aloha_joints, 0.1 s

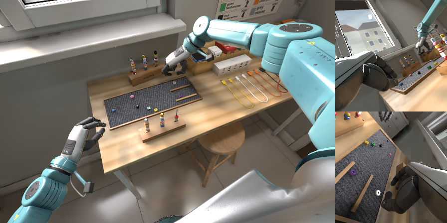R joints 88 44 -92 51 126 -57 -83, 635 -330 52, 14 -4 -99, 31 95 0, 10, tips 17 29 106, 18 65 108, 6 43 74. L joints 23 29 -43 102 -35 1 75, 519 21 55, 50 -64 -59, -54 30 -79, 2, tips 15 -38 124, 21 -55 125, 4 -56 125. Torso joints 227. Base. Camera 166 -36 522, 52 -29 -80, -49 -87 0
[0.394, 0.504, -0.753, 1.778, -0.605, 0.012, 1.302, 0.03, 0.015, -0.038, 0.124, 0.021, -0.055, 0.125, 0.004, -0.056, 0.125, 1.535, 0.775, -1.604, 0.897, 2.199, -0.989, -1.453, 0.11, 0.017, 0.029, 0.106, 0.018, 0.065, 0.108, 0.006, 0.043, 0.074, 0.227, 0.000, 0.000, 0.000]

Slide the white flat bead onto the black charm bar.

[0.394, 0.504, -0.753, 1.778, -0.605, 0.012, 1.302, 0.02, 0.015, -0.038, 0.124, 0.021, -0.056, 0.125, 0.004, -0.056, 0.125, 1.523, 0.770, -1.599, 0.887, 2.201, -0.986, -1.463, 0.10, 0.017, 0.029, 0.106, 0.018, 0.065, 0.108, 0.006, 0.043, 0.075, 0.227, 0.000, 0.000, 0.000]
